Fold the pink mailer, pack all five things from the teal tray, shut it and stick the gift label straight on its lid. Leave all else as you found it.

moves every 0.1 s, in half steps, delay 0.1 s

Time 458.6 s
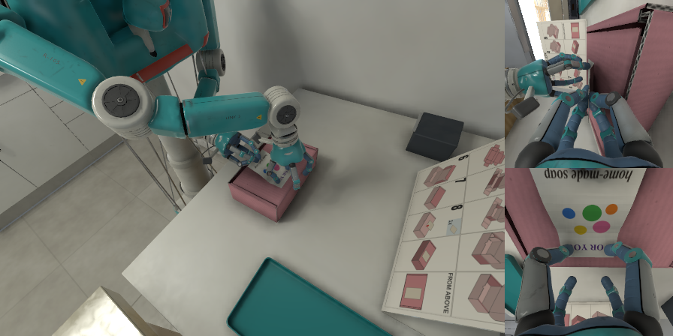C550 R513627350512599491598490519062t500462623i538500623m500537623r463500623e438559341 L490625365582526448447568450000t500505621i506500622m500494623r494500623e452599463

Lt499480484i475491480m498521486
R500504500 Lt499480484i475491480m498521486
Lt499480484i475491480m498521486
Lt499480484i475491480m498521486
R499506499 Lt499480484i475490480m498521486
Lt499480484i475490480m498521486
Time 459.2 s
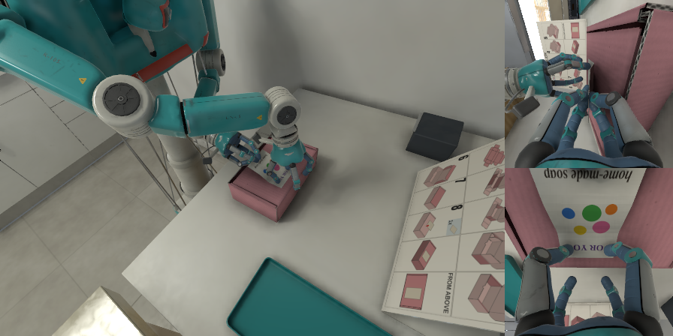C550 R513628350511599492598490519062t500462623i537500623m500537623r463500623e438559341 L490625365582526448447568450000t500505621i506500622m500494623r494500623e452599463

Ri501500501 Lt499480484i475490480m498521486
Lt499480484i475490480m498521486
Lt499480484i475490480m498521485
Ri502500501 Lt499480484i475490480m498521485
Lt500489493i486496491m499511494r514500491
L499494501t500500501i499500500m500500501r501500500
L494490503t500502500i501500500m500499500r499500500
L487490506t500503500i502500500m500498500r497500500
L481488512t500504499i503500499m500497499r496500499
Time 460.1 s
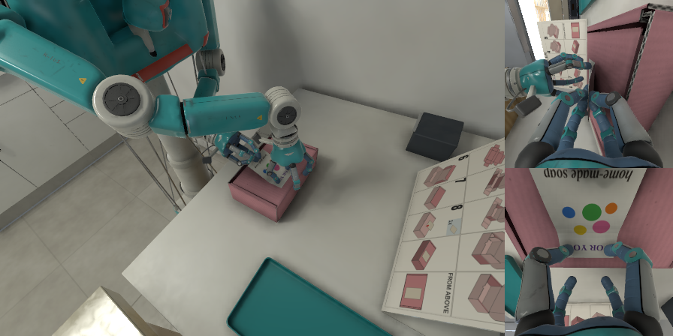C550 R513628350511599492598491519062t500462623i537500623m500537623r463500623e438559341 L489624365582526448447568450002t500507622i508500624m500492624r493500623e452599464

R499504499t500501500 L474488516t500507500i507500499m500493499r492500499
L472488514t500509501r490500500
Ri501500502 L475488514t500511502r489500501
L481492512t500512503i503500501r489500502
Ri501500502 Lt500512504r488500504
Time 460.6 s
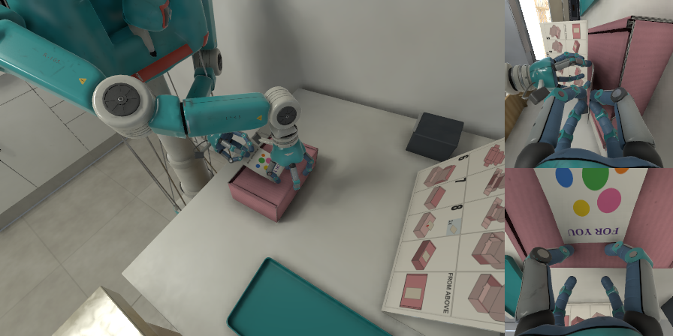C550 R513628350511599492598490519061t500463623i538500623m500537623r463500623e438559341 L484622369582526448446568450013t500511620i514500622m500485623r490500620e448600467

R499506499 Lt500512504r487500504
L501496499t500504502i497500498m500503498r495500502
Lt500498500i491500496m500508496r503500499
R500502497i502500501 Lt500494498i488500494m500512494r508500497
R500492497 L500498500t500489495i485500491m500516492r515500493
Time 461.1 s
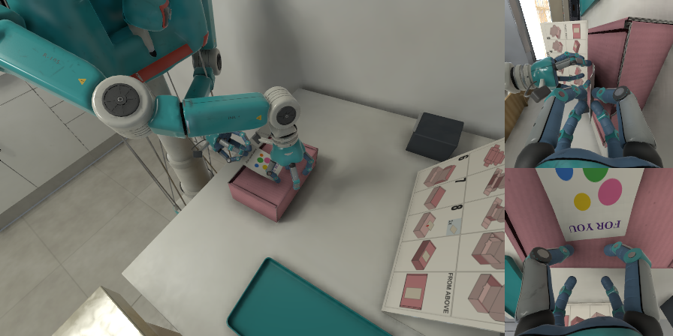C550 R513628350512599492598490519061t500463623i537500624m500537623r463500623e438559341 L483622369582526448447568450009t500513621i509500620m500491620r489500620e448600468

R500478497 L500500500t500488493i484500489m500516490r517500490
R500500503500500500500 L500498500t500490494i485500489m500516489r516500489
Ri499500499 Li484500490m500517489r517500489
Rt500499500 Lt500492496
hold
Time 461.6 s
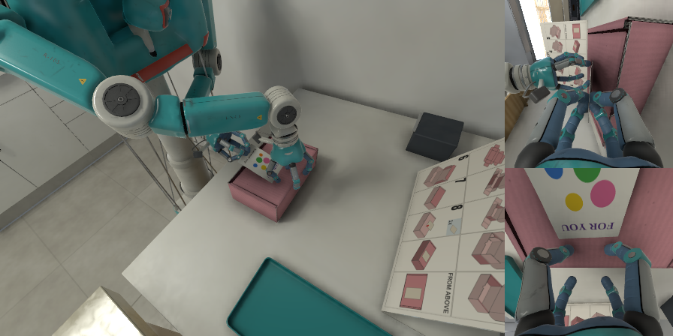C550 R513628350511599492598490519061t500463623i538500623m500537623r463500623e438559341 L483622369582526448447568450001t500508619i506500619m500493619r493500619e448600468

R499498499 Lm500516489
L499496501t500491494i482500488m500518487r518500487
L500492500t500490494i482500487m500519487r519499486
L504488499t500490493i481500486m500519486
Ri499500499 L504488496m500520486r520499485
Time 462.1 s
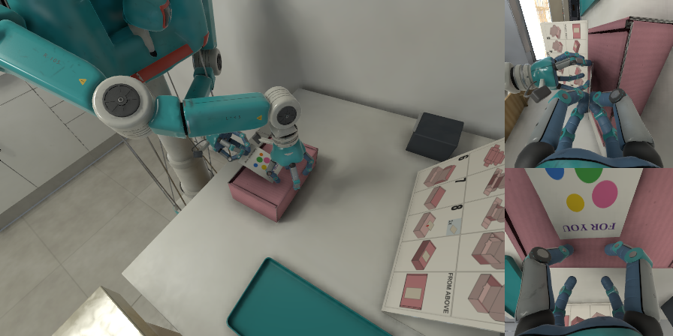C550 R513628350511599492598490519062t500462623i538500623m500537623r463500623e438559341 L483622369582526448447568450000t500507619i506500619m500493619r493500619e448600468

L503490497t500489493i480500485m500521485r521499484
Li480500484m500521484r521499483
Ri500500501 L499494501t500488492i479500483m500522483r522499482
Ri500500501 L499496501r523499482
Li478500482m500523482r523499481
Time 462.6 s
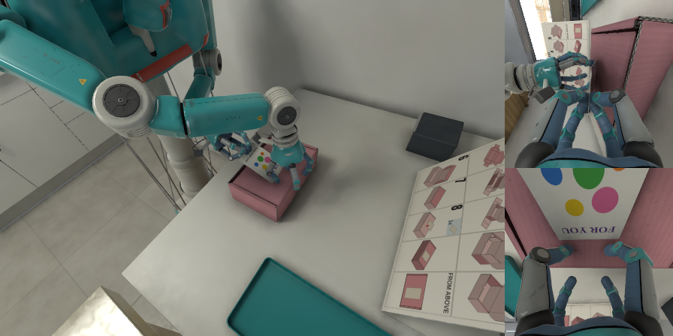C550 R513628350511599492598490519062t500462623i537500623m500537623r463500623e438559341 L484620368582526448447568450000t500507619i506500619m500494619r493500619e448600468

Lt500487491i477500481m500523481r524499480
Ri501500500 Lm500524481r524499480
L500498500i476500480m500525480r525499479
Lt500486490i476500479m500525479r525499478
Li475500478m500526478r526499477
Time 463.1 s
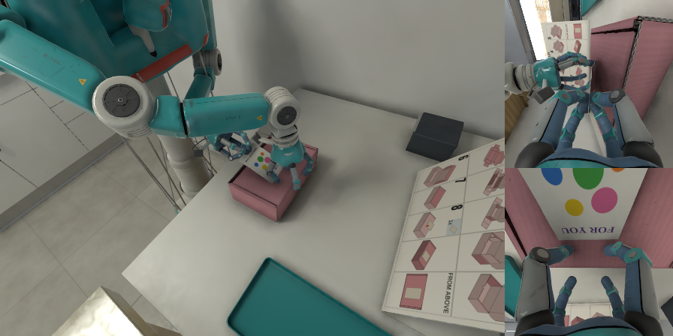C550 R513628350511599492598490519062t500462623i537500623m500537623r463500623e438559341 L484621368582526448447568450000t500507619i506500619m500494619r493500619e448600467

Lr526499477
Li474500477m500526477r527499476
hold
L499494499
L500490497
L503488497
Ri501500501 L506488497
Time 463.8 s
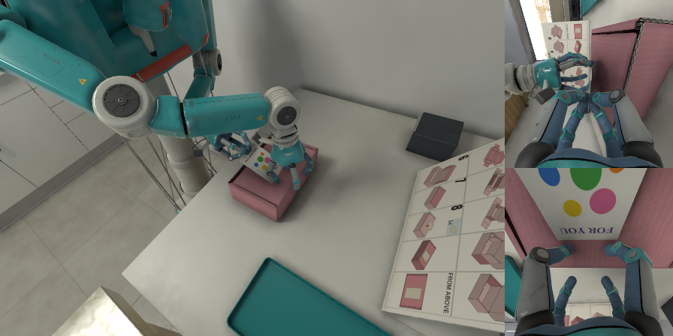C550 R513628350511599492598490519062t500462623i537500623m500537623r463500623e438559341 L484620368582526448447568450000t500507619i506500619m500494619r493500619e448600467

hold
L500494500r527499476
Lr527499476
Ri502500500 Lr527499476
Li474499477r527499476
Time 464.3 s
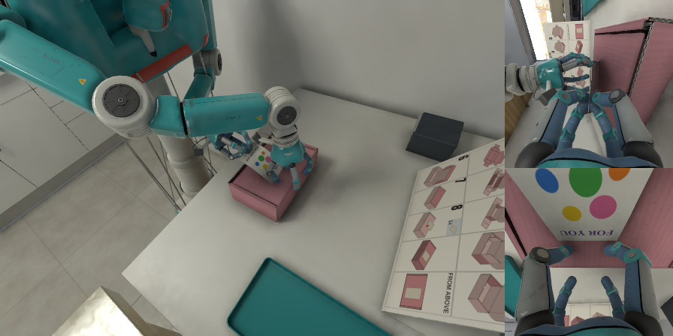C550 R513628350511599492598490519062t500462623i537500623m500537623r463500623e438559341 L485619367582526448447568450000t500507619i506500619m500494619r493500619e448600467

L501494499i474499477r527499476
Ri502500500 L503490497i474499477r527499476
L504488499i474499477r527499476
L504488499t500487491i474499477m499527476r527498476
L504490499i474499477m499527476r527498476
Li474499477m499527476r527498476
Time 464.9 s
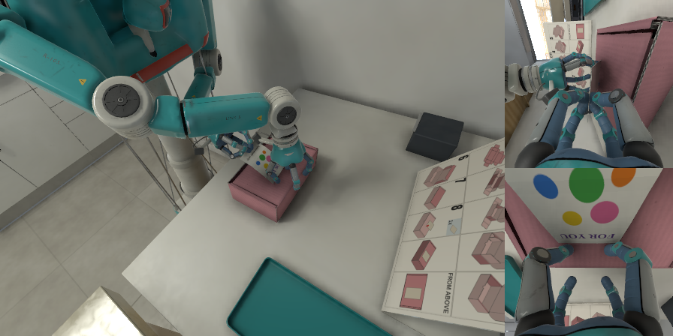C550 R513628350511599492598490519062t500462623i537500623m500537623r463500623e438559341 L486617367582526448447568450000t500507619i506500619m500494619r493500619e448600466

Li474499477m499527476r527498476
Li474499477m499527476r527498476
Li474499477m499527476r527498476
R500492500i502500501 Li474499477m499527476r527498476
R501484499 Li474499477m499527476r527498476
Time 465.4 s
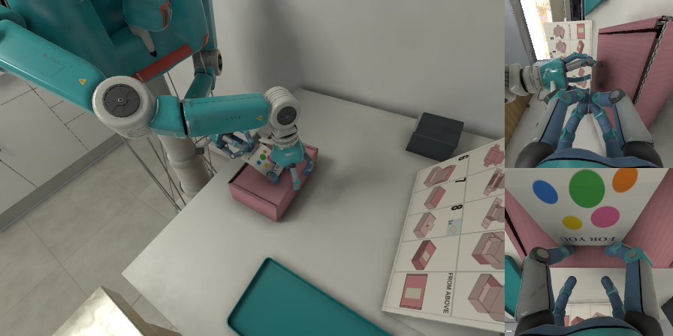C550 R513628350511599492598490519062t500462623i537500623m500537623r463500623e438559341 L486617367582526448447568450000t500507619i506500619m500494619r493500619e449600466

R503474497i501500500 Li474499477m499527476r527498476
R503470497i499500499 Li474499477m499527476r527498476
R503470497 Li474499477m499527476r527498476
R502470496i499500500 Li474499477m499527476r527498476
R502468496 L503496500t499488492i474499477m499527476r527498476
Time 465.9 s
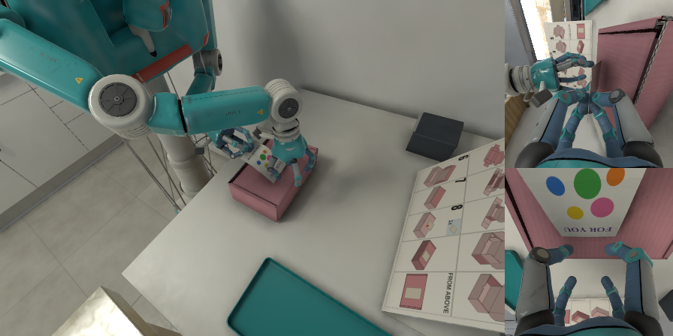C550 R514622349511599492598490519062t500462623i538500623m500537623r463500623e438557339 L486617367582526448447568450000t500507619i506500619m500494619r493500619e449600466

R503470497 L509494495t499488492i474499477m499527476r527498476
R501478499 L513494494i474499476m499527475r527498475
R500488500 L513494494t499488492i474499476m499527475r527498475
L513496494t499488492i474499476m499527475r527498475
L513496494t499488492i474499476m499527475r527498475
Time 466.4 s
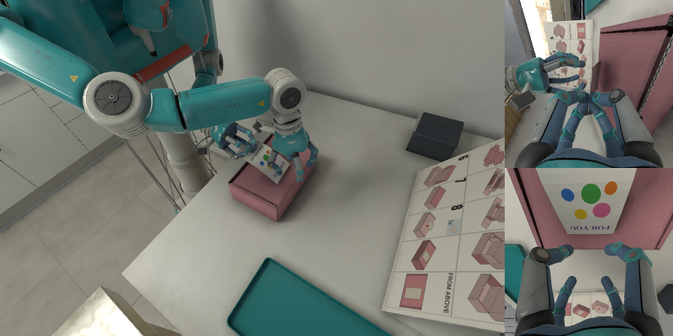C550 R515617348511599492598490519062t500462623i538500623m500537623r463500623e438555337 L489616365582526448447568450000t500507619i506500619m500494619r493500619e450599465

R499496501499498499500 L513494494t499488492i474499476m499527475r527498475
L512494492501500499500t499488492i474499476m499527475r527498475
L507496496t499488492i474499476m499527475r527498475
Lt499488492i474499476m499527475r527498475
Lt499488492i474499476m499527475r527498475
